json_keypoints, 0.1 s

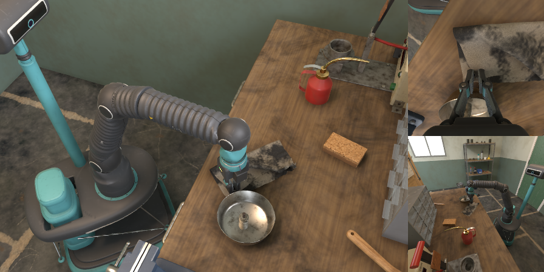R 382 -436 840, 0 0 -100, 100 6 0, 9. Camera 135 -962 1804, 19 59 -78, 93 -37 -5
{"arm": {"points": [381.7, -436.6, 960.4, 367.3, -437.3, 840.4, 396.2, -435.5, 840.4]}}

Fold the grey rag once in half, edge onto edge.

{"arm": {"points": [385.6, -436.3, 961.5, 373.7, -436.8, 841.5, 397.8, -435.3, 841.5]}}
